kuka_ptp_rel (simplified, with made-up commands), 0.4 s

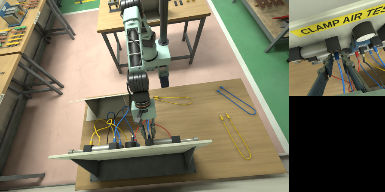R joints 20 24 20 82 -8 46 0, 685 -52 309, 49 1 -87, 0 -100 0, 26. Torso joints 368. Base. Camera 819 -11 967, -46 -6 -89, 8 99 -11

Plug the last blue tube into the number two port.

PTP_REL {A1 -3.71, A2 -8.06, A3 -1.59, A4 5.28, A5 -1.65, A6 4.53, A7 9.37}
